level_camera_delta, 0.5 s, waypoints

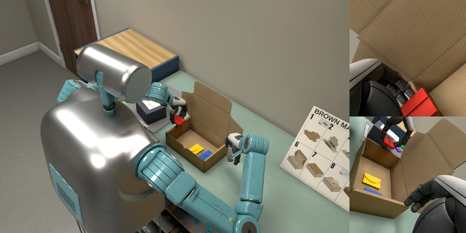R 225 1002 886, -3 99 13, -23 -14 96, 70, tips 15 5 124, 21 89 126, 4 89 125. L 12 1023 1119, -1 100 0, -70 -1 -72, 39, tips 15 -15 125, 21 -69 126, 4 -70 125. Base. Camera 1146, 0 67 74, 100 0 0

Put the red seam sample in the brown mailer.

R500500500500500500499t500500500i500500500m500500500 L537558464500510500486t501485498i500509498m500505499 B500500500
